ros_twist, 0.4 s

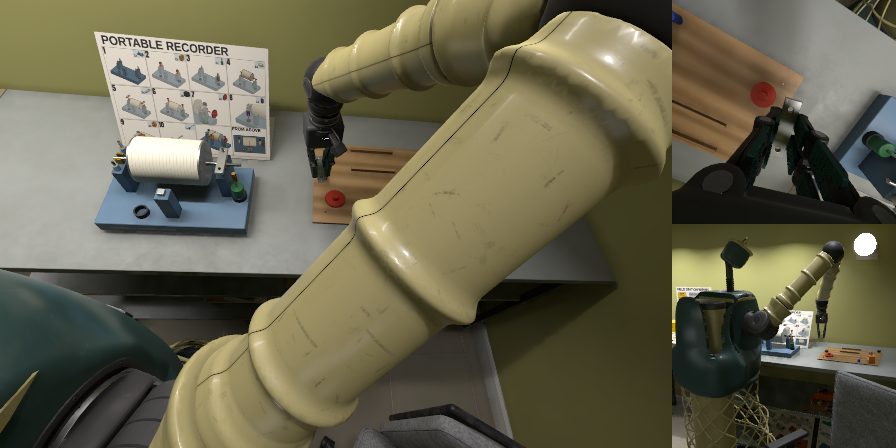R 656 -215 157, 0 -1 -100, -45 89 -1, 19. Base. Camera 156 -325 752, 51 4 -86, 27 -96 11

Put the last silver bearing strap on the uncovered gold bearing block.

twist: {linear: {x: -0.073, y: 0.262, z: 0.063}, angular: {x: 0.01, y: 0.00, z: -0.10}}
gripper: {position: 0.000}
cmd_vel: {linear: {x: 0.000, y: 0.000}, angular: {z: 0.000}}
